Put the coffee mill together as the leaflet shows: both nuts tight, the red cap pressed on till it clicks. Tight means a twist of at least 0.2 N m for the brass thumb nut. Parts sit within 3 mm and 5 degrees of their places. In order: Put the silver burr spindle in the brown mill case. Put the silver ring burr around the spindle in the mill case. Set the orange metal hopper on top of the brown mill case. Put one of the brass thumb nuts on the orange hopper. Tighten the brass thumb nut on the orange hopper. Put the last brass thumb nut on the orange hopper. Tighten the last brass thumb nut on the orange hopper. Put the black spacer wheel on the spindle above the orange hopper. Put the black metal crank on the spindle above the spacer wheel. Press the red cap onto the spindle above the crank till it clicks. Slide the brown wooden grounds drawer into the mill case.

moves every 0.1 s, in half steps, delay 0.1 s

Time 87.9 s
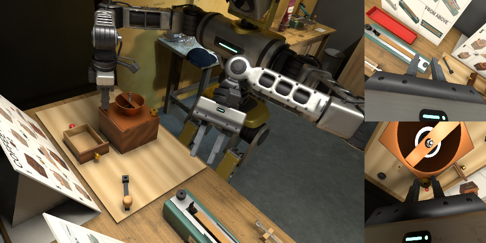C537 R458630429500600500534500406030e447584500 L527607359472574439409500542030e607571361

R500500500500390500500
R500500500501390502500e500494500
R500500500501396502500
R500500500500434500500
R500500500
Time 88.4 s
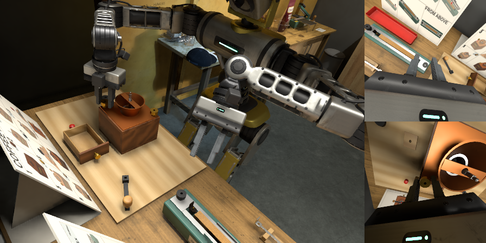C537 R458630429499600500598501479030e447583500 L527607359472574439409500542030e607571361

hold
R500500500500500500500
R500500500
hold
R500500500500502500470
R500500500500504500500
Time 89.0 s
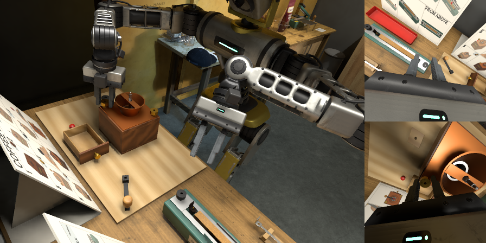C537 R458630429500600500599500489030e447583500 L527607359472574439409500542030e607571361

R500500500500514500500
R500500500500550500500
R500500500500588500500
R500500500500606500500
R500500500500610500500
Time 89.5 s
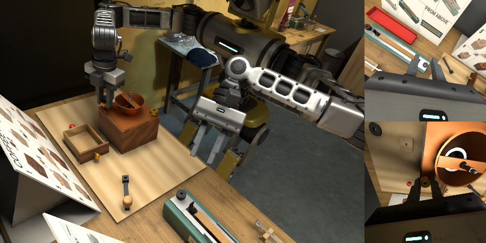C537 R458630429500600500584500446024e447583500 L527607359472574439409500542030e607571361

R500500500500612500500
R500500500500610500500e500498500
R500500500498610501500
R500500500498610501500
R502500499499610498500
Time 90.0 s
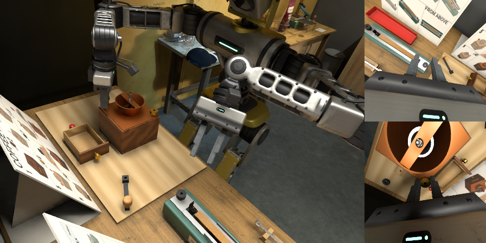C537 R458630429499600500498500400024e447584500 L527607359472574439409500542030e607571361

R502500499497610499500
R502500499498610501500e499496503
R500500500500612500500
R499500498500612500500
R499500498498610501500
